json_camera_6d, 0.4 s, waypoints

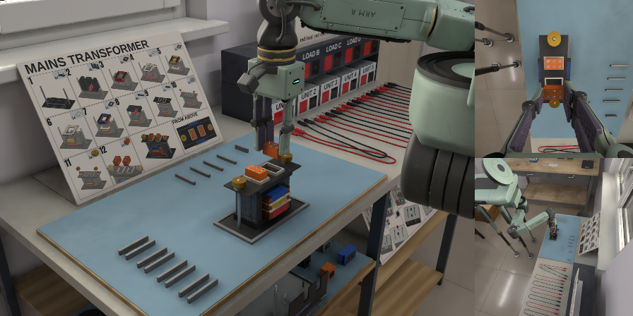R 66 -30 868, 1 89 45, -74 -30 61, 33. Base. Camera 512, 0 -90 -44
{"arm": {"position": [0.066, -0.030, 0.868], "rotation": [-0.677, 0.333, -0.656, -0.736, -0.297, 0.609], "gripper": 0.033}, "base": [0.000, 0.000, 0.000]}

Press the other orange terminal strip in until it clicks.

{"arm": {"position": [0.064, -0.010, 0.873], "rotation": [-0.673, 0.330, -0.662, -0.740, -0.292, 0.606], "gripper": 0.000}, "base": [0.000, 0.000, 0.000]}
